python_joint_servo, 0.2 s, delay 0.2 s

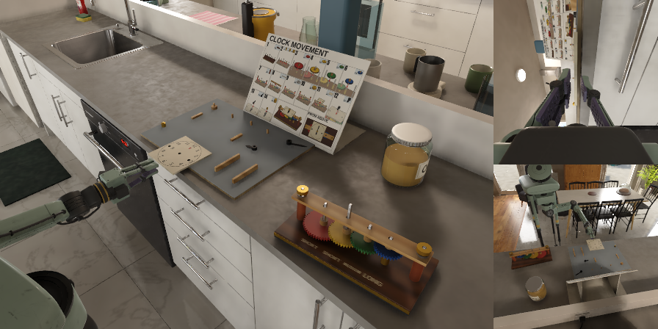R joints -101 90 107 103 -42 23 48, 766 303 13, 95 -31 0, 0 1 -100, 18. Torso joints 621. Base. Camera 129 -459 719, 67 43 -60, 51 -86 -5
arm.servo_j([-1.768, 1.578, 1.874, 1.803, -0.734, 0.399, 0.845])
arm.gripper.move(0.018)
torso.move(0.621)
base.move(0.000, 0.000, 0.000)

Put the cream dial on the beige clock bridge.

arm.servo_j([-1.759, 1.575, 1.865, 1.797, -0.739, 0.396, 0.840])
